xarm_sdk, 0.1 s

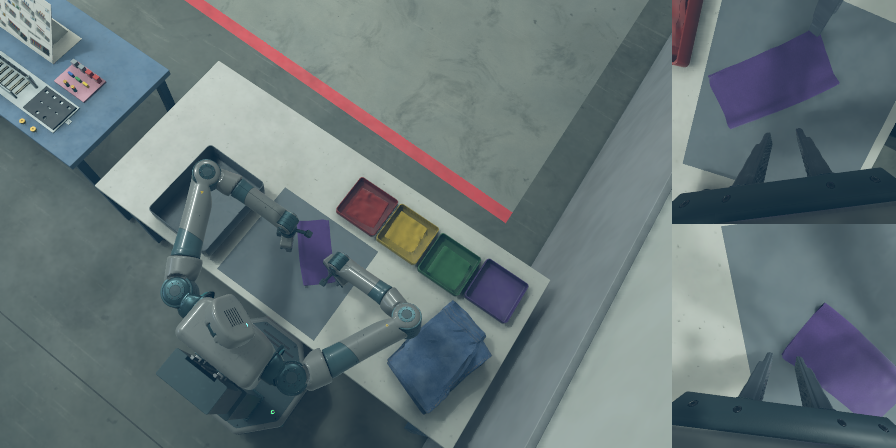R 512 -117 853, 0 3 -100, 28 96 3, 41. L 509 118 907, 0 0 -100, -88 -47 0, 45. Base. Camera 30 -341 2976, 30 16 -94, 58 -81 5
right.set_servo_cartesian([512.1, -116.8, 853.3, 178.5, -0.4, 163.7])
right.set_gripper_position(273)
left.set_servo_cartesian([509.5, 118.1, 907.4, 179.8, -0.1, -61.7])
left.set_gripper_position(297)
base.move(0.0, 0.0, 0.0)

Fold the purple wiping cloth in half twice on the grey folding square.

right.set_servo_cartesian([512.7, -113.9, 840.4, 177.5, 0.0, 173.7])
left.set_servo_cartesian([496.8, 115.9, 904.5, 179.7, -0.1, -70.2])
left.set_gripper_position(277)
base.move(0.1, -0.1, 0.0)
